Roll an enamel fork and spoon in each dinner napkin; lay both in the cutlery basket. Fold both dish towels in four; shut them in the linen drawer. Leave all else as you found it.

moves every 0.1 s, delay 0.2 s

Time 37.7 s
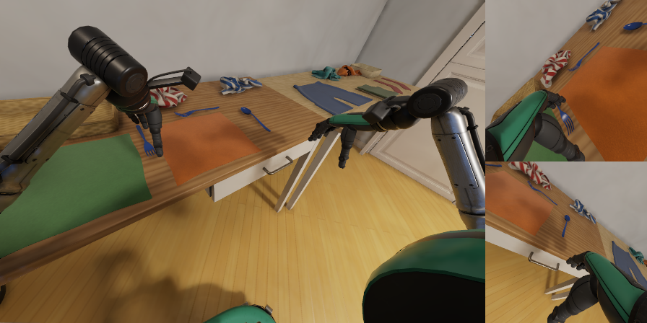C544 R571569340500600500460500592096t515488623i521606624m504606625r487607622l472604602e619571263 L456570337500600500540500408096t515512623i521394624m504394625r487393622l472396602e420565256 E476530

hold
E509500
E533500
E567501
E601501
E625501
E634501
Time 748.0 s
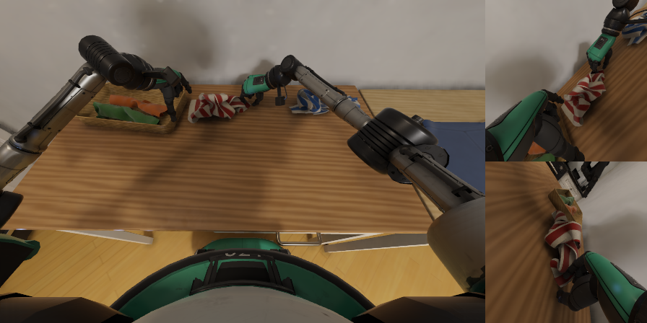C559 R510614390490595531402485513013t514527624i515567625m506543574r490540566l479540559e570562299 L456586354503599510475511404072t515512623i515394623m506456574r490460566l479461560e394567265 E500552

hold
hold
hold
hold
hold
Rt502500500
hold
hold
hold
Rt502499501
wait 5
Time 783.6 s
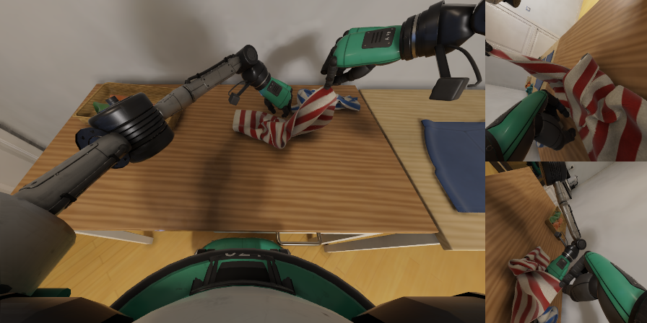C559 R553561341497590543405484525000t508542624i518545623m506544564r490543556l478542551e630538253 L536607367525591532417504555013t515473624i515433626m506456574r490460566l479461560e458556300 E500552

L499510501e503500499
L500511501e505501498
L500510500e505501498
L500510499e503501499
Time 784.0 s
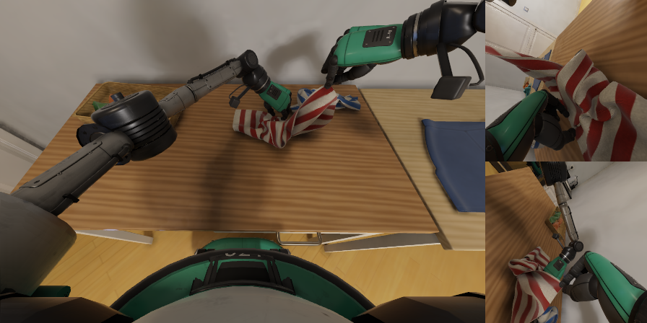C559 R553560340497590543405484525000t508542624i518545623m506544564r490543556l478542551e630538253 L536611367525591532417503555013t515473624i515433626m506456574r490460566l479461560e459555300 E500552

L500506500e502500498
hold
hold
Li500500499
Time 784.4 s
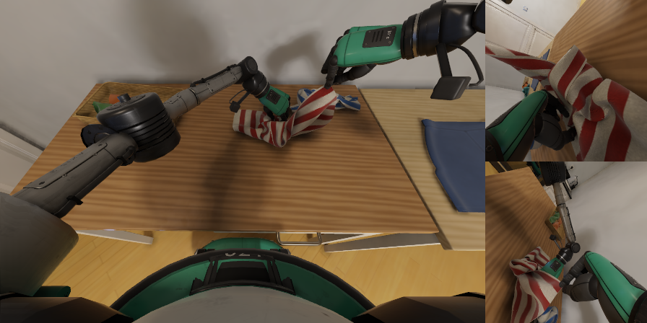C559 R554561341497590543405484525000t508542624i518545623m506544564r490543556l478542551e630538253 L536614367525591532417504555013t515473624i515434626m506456574r490460566l479461560e461555300 E500552

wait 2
Li499500500
Lt500498500i500501500
L500501499t501492499i501507499m500500498r500500498l500500498
L501501497t501486497i502513497m500500497r500500497
L502502496t501484495i502515495m500500497l501500497e494499500
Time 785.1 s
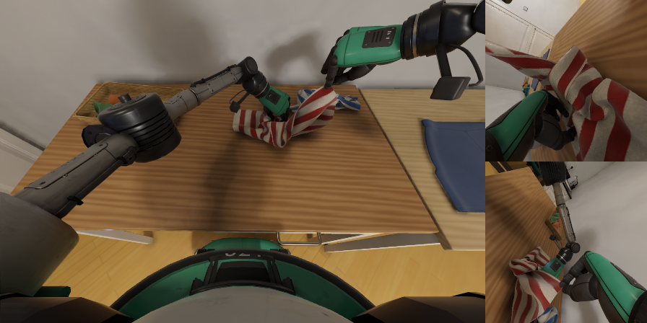C559 R554561341497590543405484525000t508542624i518545623m506544564r490543556l478542551e630538253 L536615367525591532417504555013t515473624i515433625m506456574r490460566l479461560e461555300 E500552

L503502495t501487496i502513496m500500497r500500497e494498501
Lt501491497m500500497r500500497l501499497e496499500
Lm500500497
L500500499t501494499i501504499m500500497r500500497l500500498
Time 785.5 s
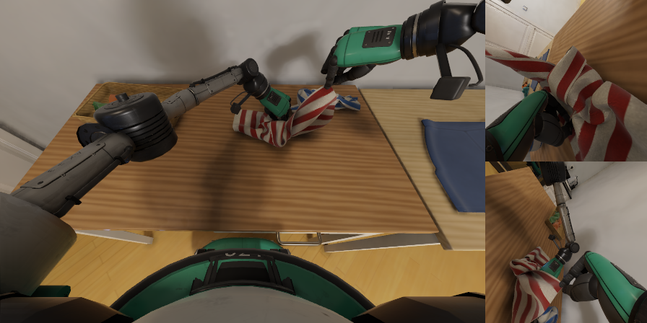C559 R554561341497590543405484525000t508542624i518545623m506544564r490543556l478542551e630538253 L537615366525591532417503555000t515459621i517446621m506456570r490460563l479461557e460555300 E500552

Lm500500497l500500498
Li501506498m500500497r500500497l500500498
Lt501492497i500507498m500500497l500499498
Lr499499498l500499498
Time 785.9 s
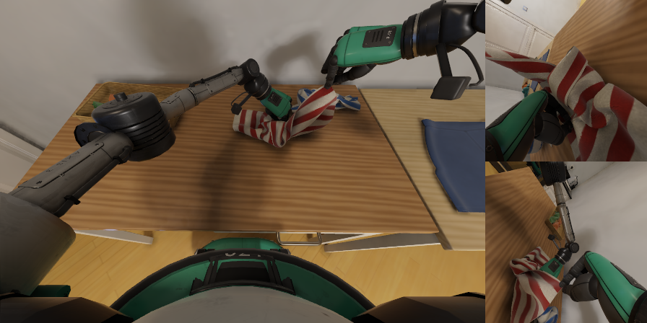C559 R554561341497590543405484525000t508542624i518545623m506544564r490543556l478542551e630538253 L537615365525591532417503555000t515458621i517447622m506456567r491460560l479460554e459555300 E500552

Li501507498m500499498
Li501508497l500499499
Lt502491497r500499499l500499499
hold
Lr500498499
hold
L500499501
L500495501
L501492500
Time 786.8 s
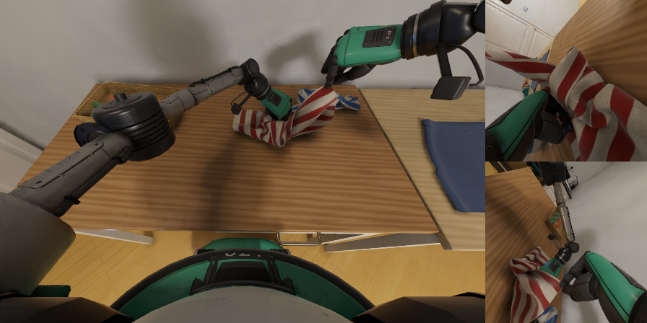C559 R554561341497590543405484525000t508542624i518545623m506544564r490543556l478542551e630538253 L537615365525591532417504555000t515458622i517448623m507455563r490457556l478458551e459555300 E500552

L501490500t502491497i502509497
L500490500
L500490500
L500490500t500501502i499497502m500501511r500503510l501503509
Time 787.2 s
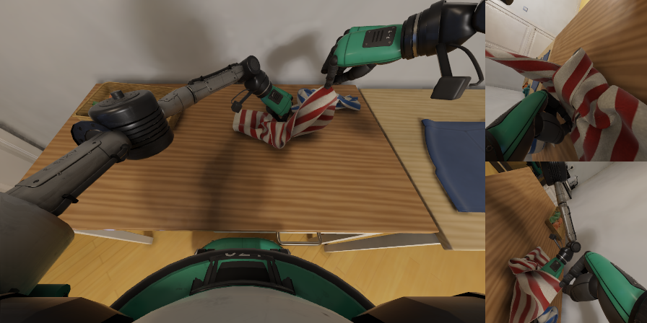C559 R554561341497590543405484525000t508542624i518545623m506544564r490543556l478542551e630538253 L537612365525592532417503555000t515458622i517447623m507455563r490457556l478458551e458554301 E500552

L500490499i499498502
L500492499t500500502i499499502
Lt500498501i499503501
Lt500498500i500504500
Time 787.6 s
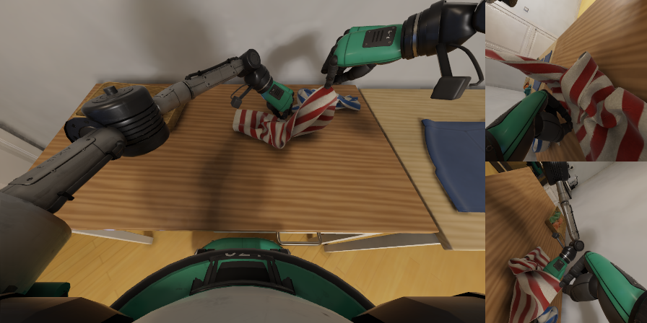C559 R554561341497590543405484525000t508542624i518545623m506544564r490543556l478542551e630538253 L537608365525591532417503555000t515459624i517445625m507457571r490460563l479461558e456552301 E500552

Lt501492497i501508497r500500499l500500499
Lt502484494i503515494m500500497r500500497l500500497
Lt502484494l501500497
Lt501503499i501497501
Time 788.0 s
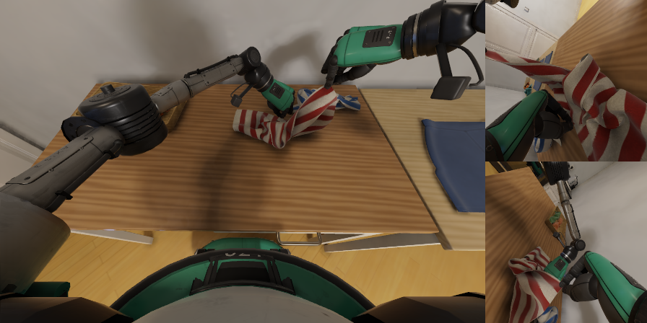C559 R554561341497590543405484525000t508542624i518545623m506544564r490543556l478542551e630538253 L537607365525591532417503555000t515458625i516447626m507456574r490460566l479461560e456552301 E500552

Lt501504500i501497501
Lt500505500i501497501
Lt499508501i501497501
Lt499508501i502497501
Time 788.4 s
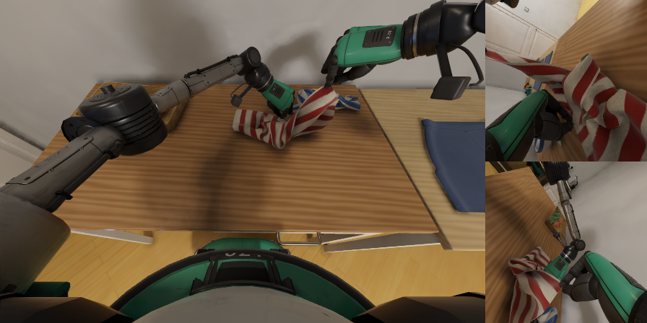C559 R554561341497590543405484525000t508542624i518545623m506544564r490543556l478542551e630538253 L537607365525591532417503555000t515459624i518446626m507456571r490460563l479461557e456552301 E500552

Lt499509501i502497501
Lt499509500i502497500
Lt498509500i501497501
Lt498509500i500497501
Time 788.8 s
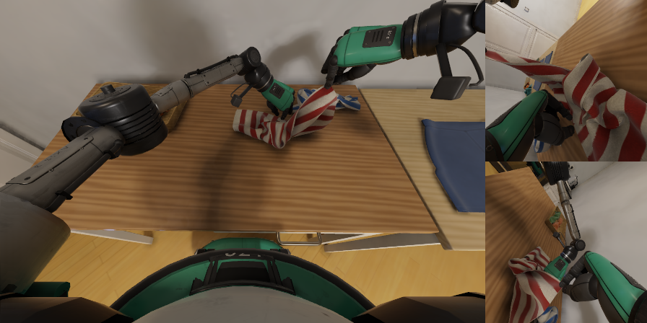C559 R554561341497590543405484525000t508542624i518545623m506544564r490543556l478542551e630538253 L537607365525591532417503555004t514468625i520442628m507456571r490460563l479461557e456552301 E500552

Lt498510499i500497500
Li500497500
Lt500504499
Lt500501500i501496501
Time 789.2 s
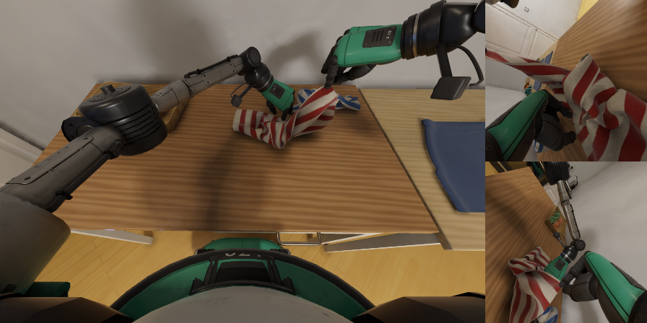C559 R554561341497590543405484525000t508542624i518545623m506544564r490543556l478542551e630538253 L537607365525591532417503555016t512479625i521439628m507456571r490460563l479461557e456552301 E500552

L500500500498496501500
L501500499495491502500
L502500498492487503500i500497500
L503500498491486504500i500497500e502493501
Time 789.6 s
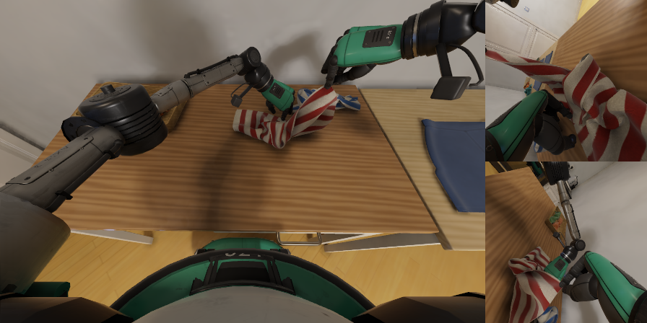C559 R554561341497590543405484525000t508542624i518545623m506544564r490543556l478542551e630538253 L537607365524592531416504554021t512483624i521438628m507456571r490460563l479461557e456552301 E500552

L503501498491486504500
L502501498492486505500i500496501
L502501498491486504500i500496501
L503501499491486504500
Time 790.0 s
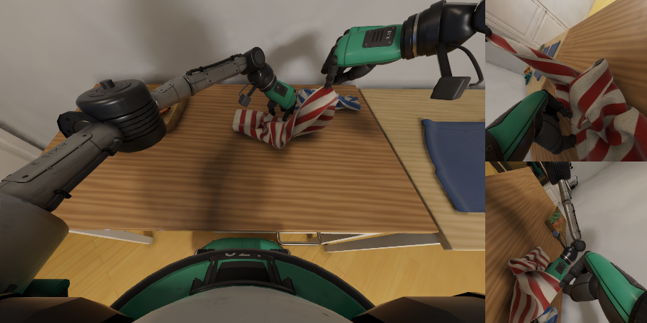C559 R553561341497590543405484525000t508542624i518545623m506544564r490543556l478542551e630538253 L538608364514596524407505536020t512483624i521439628m507456571r490460563l479461557e456550302 E500552

L502503499493489503500i500497500
L502504499
L500506499
L500507499
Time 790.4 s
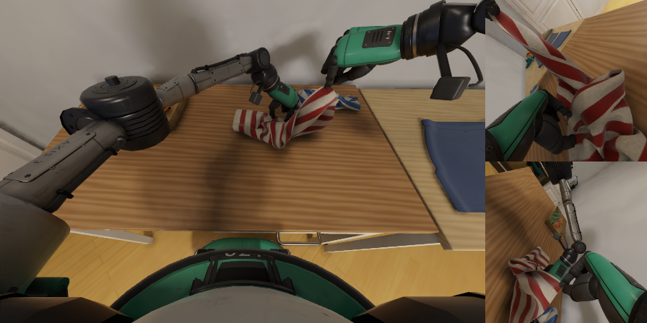C559 R554561341497590543405484525000t508542624i518545623m506544564r490543556l478542551e630538253 L539609363505599514402503518022t512483624i521436629m507456571r490460563l479461557e459549302 E500552

L499507499i501496501
L499507499
L500507499
L500507499i500497500
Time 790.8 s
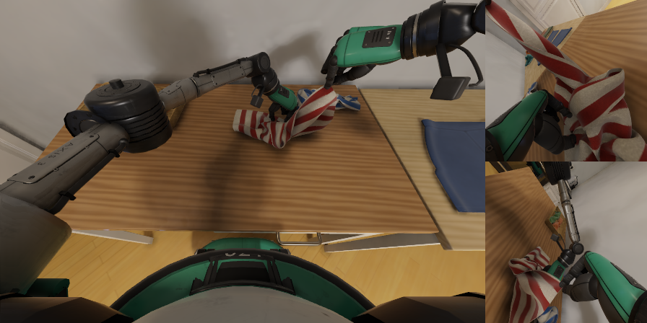C559 R553561341497590543405484525000t508542624i518545623m506544564r490543556l478542551e630538253 L539611362505599513401502517022t512483624i521436629m507456571r490460563l479461557e459550301 E500552

L500505499i500497500
hold
L500503500i500500499
Li500501500
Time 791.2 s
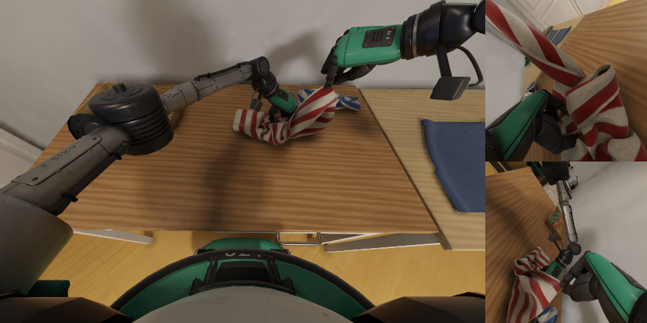C559 R554561341497590543405484525000t508542624i518545623m506544564r490543556l478542551e630538253 L539614362505599513401503517023t512483624i522433629m507456571r490460563l479461557e460551301 E500552

Li500503499
Li500504499
Li500502500
Li500504499
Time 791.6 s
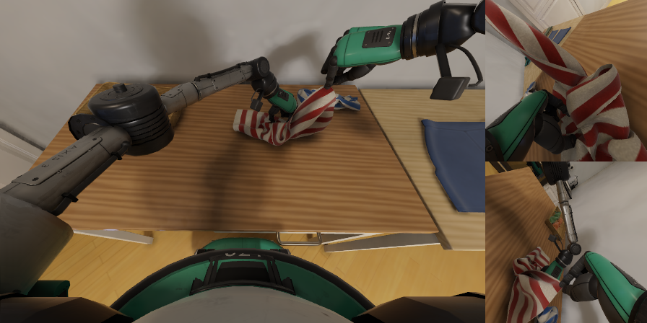C559 R554561341497590543405484525000t508542624i518545623m506544564r490543556l478542551e630538253 L539614362505599513401503517022t512483624i521434628m507456571r490460563l479461557e460552301 E500552

Li500503499
Li500501500
Li500502499
Lt500501500
Lt499508500
Li500503499
Li500504499
hold
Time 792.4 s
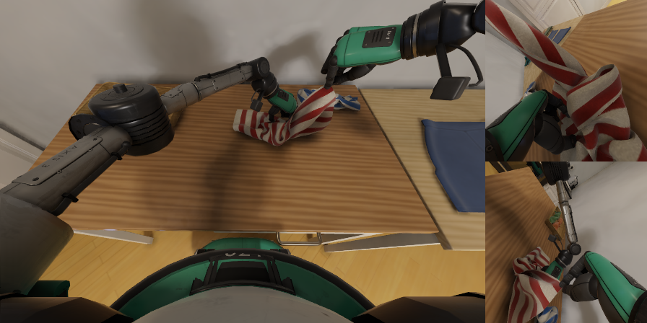C559 R553561341497590543405484525000t508542624i518545623m506544564r490543556l478542551e630538253 L539614362505599513401503517023t511485624i521438627m507456571r490460563l479461557e460552301 E500552

L499502500
hold
hold
hold
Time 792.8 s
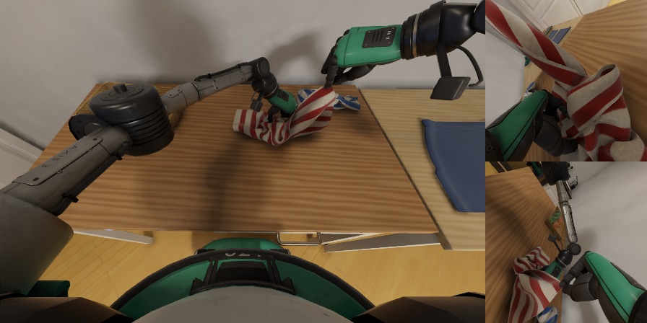C559 R554561341497590543405484525000t508542624i518545623m506544564r490543556l478542551e630538253 L539614362505599513401503517027t511491624i521440626m507456571r490460563l479461557e460552301 E500552

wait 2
L497501501499500496500
L496501502499500492500
L496501502499499493500
hold
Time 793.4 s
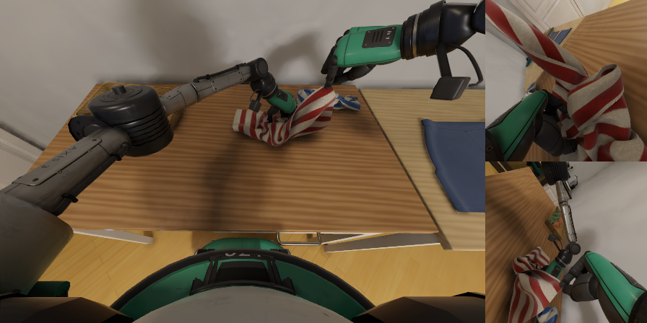C559 R553561341497590543405484525000t508542624i518545623m506544564r490543556l478542551e630538253 L538614362508599513402506517027t510491624i521441626m507456571r490460563l479461557e459552301 E500552

hold
L500501500
hold
Lt500501500
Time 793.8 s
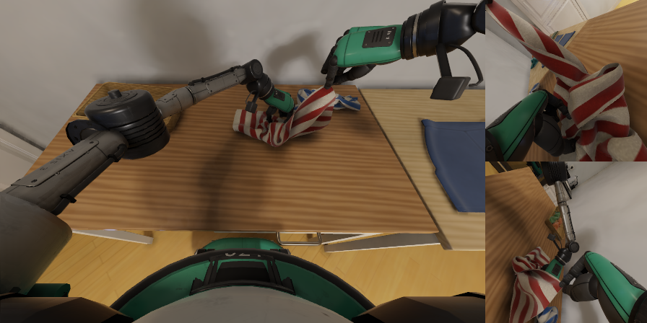C559 R554561341497590543405484525000t508542624i518545623m506544564r490543556l478542551e630538253 L538614363512598512402510516026t510490624i521441626m507456571r490460563l479461557e457554301 E500552

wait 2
L500501500500500502500t505492500i495503500m500500503r500500503l500500503
L500502501501500505500t505491500i495505500
L501501501
Lt502492500i499507499
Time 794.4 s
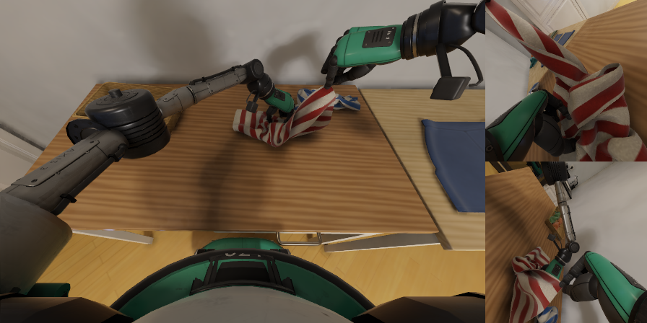C559 R554561341497590543405484525000t508542624i518545623m506544564r490543556l478542551e630538253 L538614363510599513402508516023t512488624i519442626m507456572r490460564l479461558e457554301 E500552

Lt501493500i501507499
Lt501493500i501506498
Lt501493500i501505499
Lt501493500
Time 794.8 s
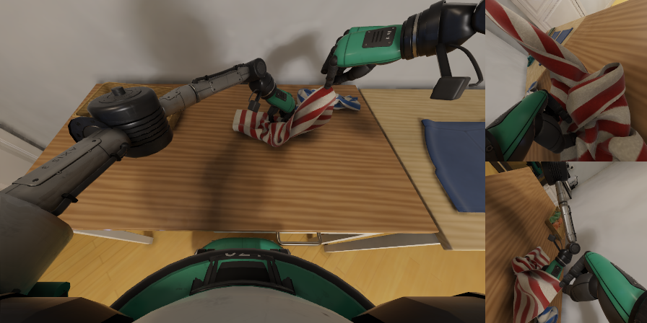C559 R554561341497590543405484525000t508542624i518545623m506544564r490543556l478542551e630538253 L538614363508599513401506516012t514480624i517450625m507456574r490460566l479461560e459553301 E500552

Lt500493500i500501500
Lt500492500
Lt500491500
Lt501491499
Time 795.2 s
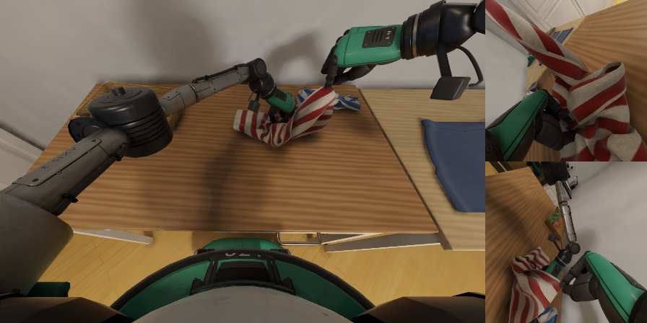C559 R554561341497590543405484525000t508542624i518545623m506544564r490543556l478542551e630538253 L538614363508599513401506516006t514475625i517451625m507456574r490460566l479461560e459553301 E500552

Li501504498
Lt502486496i502512495m500500498r500499498l500500498
Lt502481494i503517492m500500497r500500497l500500497
Lt502480493i503517492m500500497
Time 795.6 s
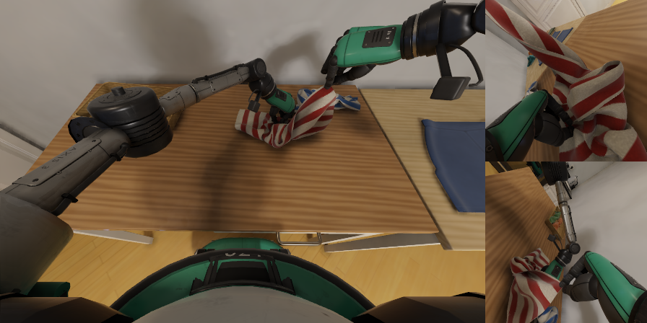C559 R554561341497590543405484525000t508542624i518545623m506544564r490543556l478542551e630538253 L538614363508599513401506516000t515467624i518454624m507456574r490460566l479461560e459553301 E500552

Lm500500497r500500497l501500497
Li503516491m500500497r500500497
Lt504480493m500500497l501499498
Li503515492m500500497r500500497l500500498
